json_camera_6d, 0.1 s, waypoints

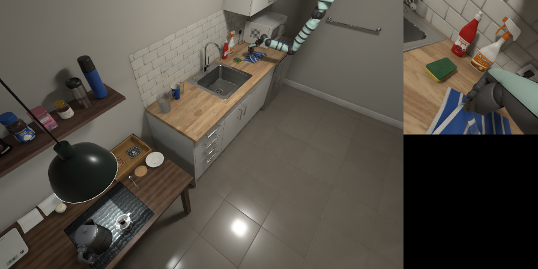R 563 -940 2286, 1 63 77, -78 -48 40, 0, tips 14 37 126, 21 49 125, 5 49 127, -11 47 122, -28 48 109. Base. Camera 1397, -1 -64 -77
{"arm": {"position": [0.563, -0.940, 2.286], "rotation": [-0.624, 0.607, -0.492, -0.781, -0.479, 0.401], "gripper": 0.000, "thumb": [0.014, 0.037, 0.126], "index": [0.021, 0.049, 0.125], "middle": [0.005, 0.049, 0.127], "ring": [-0.011, 0.047, 0.122], "little": [-0.028, 0.048, 0.109]}, "base": [0.000, 0.000, 0.000]}

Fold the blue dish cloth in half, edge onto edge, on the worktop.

{"arm": {"position": [0.547, -0.923, 2.307], "rotation": [-0.619, 0.604, -0.502, -0.785, -0.490, 0.379], "gripper": 0.000, "thumb": [0.016, 0.052, 0.122], "index": [0.020, 0.043, 0.123], "middle": [0.005, 0.045, 0.124], "ring": [-0.010, 0.047, 0.122], "little": [-0.029, 0.049, 0.109]}, "base": [0.000, 0.000, 0.000]}
